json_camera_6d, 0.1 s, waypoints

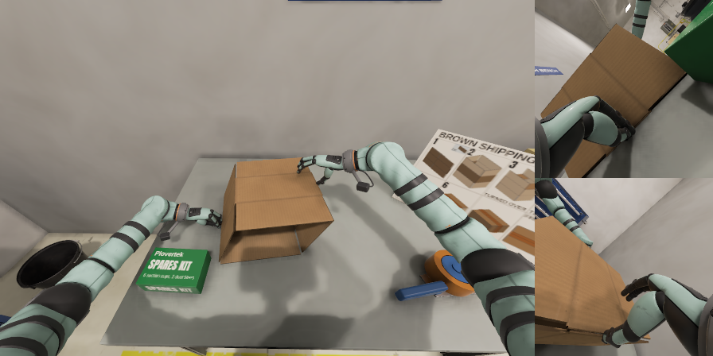R 135 -4 570, -39 54 75, -82 -57 -1, 60, tips 11 4 104, 18 76 105, 3 76 105. L -178 171 647, 52 60 60, -84 46 27, 0, tips 11 -40 103, 18 -38 104, 3 -39 104. Base. Head 0 33. Camera 564, 0 -76 -66
{"right": {"position": [0.135, -0.004, 0.570], "rotation": [-0.420, 0.617, -0.665, -0.821, -0.570, -0.010], "gripper": 0.060, "thumb": [0.011, 0.004, 0.104], "index": [0.018, 0.076, 0.105], "middle": [0.003, 0.076, 0.105]}, "left": {"position": [-0.178, 0.171, 0.647], "rotation": [0.117, 0.648, -0.753, -0.844, 0.464, 0.269], "gripper": 0.000, "thumb": [0.011, -0.040, 0.103], "index": [0.018, -0.038, 0.104], "middle": [0.003, -0.039, 0.104]}, "base": [0.000, 0.000, 0.000], "head": [0.001, 0.574]}

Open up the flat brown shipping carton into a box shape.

{"right": {"position": [0.157, 0.007, 0.584], "rotation": [-0.422, 0.612, -0.669, -0.817, -0.577, -0.012], "gripper": 0.061, "thumb": [0.018, 0.002, 0.105], "index": [0.018, 0.076, 0.105], "middle": [0.003, 0.076, 0.105]}, "left": {"position": [-0.177, 0.171, 0.648], "rotation": [0.116, 0.647, -0.753, -0.861, 0.444, 0.249], "gripper": 0.001, "thumb": [0.014, -0.046, 0.101], "index": [0.017, -0.031, 0.101], "middle": [0.004, -0.037, 0.104]}, "base": [0.000, 0.001, 0.001], "head": [0.002, 0.574]}
